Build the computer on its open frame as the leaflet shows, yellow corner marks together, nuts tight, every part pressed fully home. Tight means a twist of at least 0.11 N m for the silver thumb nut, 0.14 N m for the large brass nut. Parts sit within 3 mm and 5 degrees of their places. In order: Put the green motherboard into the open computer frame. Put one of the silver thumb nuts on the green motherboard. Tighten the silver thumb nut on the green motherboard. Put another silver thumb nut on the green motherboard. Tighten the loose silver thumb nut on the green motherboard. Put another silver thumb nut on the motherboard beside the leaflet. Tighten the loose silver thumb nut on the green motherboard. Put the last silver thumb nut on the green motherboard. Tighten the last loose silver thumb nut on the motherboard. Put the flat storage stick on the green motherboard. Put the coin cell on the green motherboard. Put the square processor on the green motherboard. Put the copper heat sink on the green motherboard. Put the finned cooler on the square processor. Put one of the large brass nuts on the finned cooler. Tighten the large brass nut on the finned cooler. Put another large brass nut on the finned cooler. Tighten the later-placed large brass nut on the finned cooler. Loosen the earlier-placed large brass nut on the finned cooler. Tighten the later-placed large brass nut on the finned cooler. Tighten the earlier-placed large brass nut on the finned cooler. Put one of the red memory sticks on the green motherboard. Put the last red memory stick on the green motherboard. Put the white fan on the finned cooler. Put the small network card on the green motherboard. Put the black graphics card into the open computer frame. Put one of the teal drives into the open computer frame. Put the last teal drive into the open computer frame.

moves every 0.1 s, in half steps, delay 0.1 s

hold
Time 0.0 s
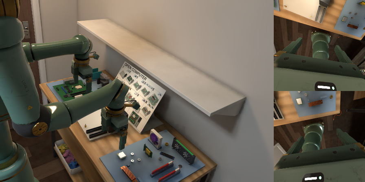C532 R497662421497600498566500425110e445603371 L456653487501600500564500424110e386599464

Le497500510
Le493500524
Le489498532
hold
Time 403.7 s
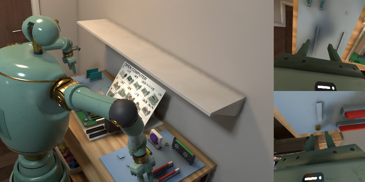C532 R540728420535587464569502572036e504617405 L412707625517598512560499420059e331664605

R496518500500500500496
R497518499
R499518498
R499518498
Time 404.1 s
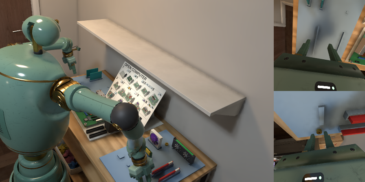C532 R540732420535587464569502572030e505620405 L412707625517598512560499420059e331664605

R498518501
R498512501
hold
hold
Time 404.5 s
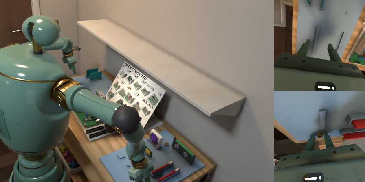C532 R540735420535587464570502572030e506624405 L412707625517598512560499420059e331664605

hold
hold
R503498501
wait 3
R500500500500500500470
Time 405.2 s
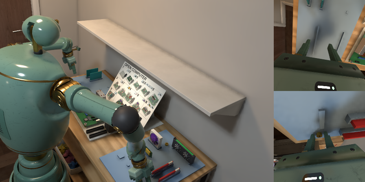C532 R540735420535587464569502572030e506624405 L412707625517598512560499420059e331664605

hold
hold
hold
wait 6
R500490500
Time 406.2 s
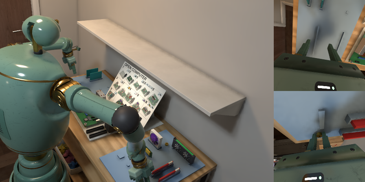C532 R540735420535587464569502572019e506624406 L412707625517598512560499420059e331664605

R499478498
R499466498
R500456500
R500454500e481462497
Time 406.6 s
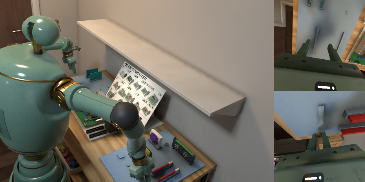C532 R540730420535587464569502572019e505620406 L412707625517598512560499420059e331664605

R501456504
R506460532500498500500
R509464565500494500500
R510468580500492500500
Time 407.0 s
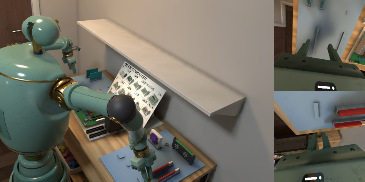C532 R541720425535587465569502573019e502613406 L412707625517598512560500420059e331664605

R511468582500492500500
R511466582500492500500
R509468582500492500500
R503476583500488500500
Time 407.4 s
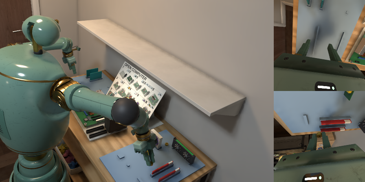C532 R543713444537587467564502577019e505617407 L412707625517598512560500420059e331664605

R497482583500486500500
R491486585500484500500
R490486588502482499500
R487488587500482500500e516644524
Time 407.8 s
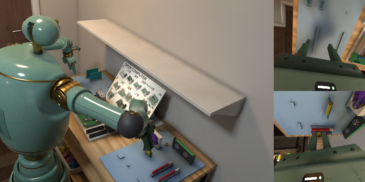C532 R542709462540587471555503584019e511631409 L412707625517598512560500420059e331664605

R486488585499484498500
R487488587501484497500
R486490589499482498500
R473488588499478498500e525542574
